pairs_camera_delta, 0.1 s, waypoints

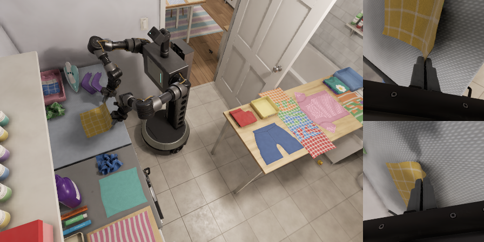R -620 -159 1647, -55 70 46, 67 4 74, 2. L -510 17 1540, -61 60 51, 66 4 75, 2. Base. Camera 2238, 9 -56 -83

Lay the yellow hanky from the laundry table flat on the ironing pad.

R: position x=+27 y=+7 z=+39 rotation rx=-0.7 ry=-0.1 rz=+0.0 grip=+1 | L: position x=+27 y=+7 z=+38 rotation rx=+0.1 ry=-0.1 rz=+0.7 grip=+1 | base forward=+0 left=+0 turn_left=-0.1
